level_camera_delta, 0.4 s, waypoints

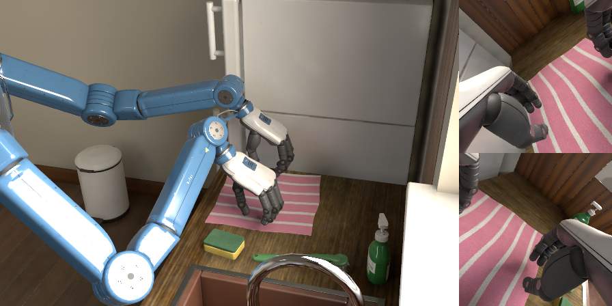R 36 955 1264, -1 100 0, 97 1 -24, 38, tips 21 37 177, 30 96 178, 6 96 178, -18 97 173, -39 100 155. L 81 953 1476, -1 100 1, -97 -2 25, 38, tips 21 -37 177, 30 -96 178, 6 -96 178, -18 -97 173, -39 -100 155. Camera 1001, -2 52 86, 100 4 0

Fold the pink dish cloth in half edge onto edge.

R504541499500500499500t500500499i500500500m500500500l500500500 L504538498498500499500t500500500i500500500m500500500l500500500
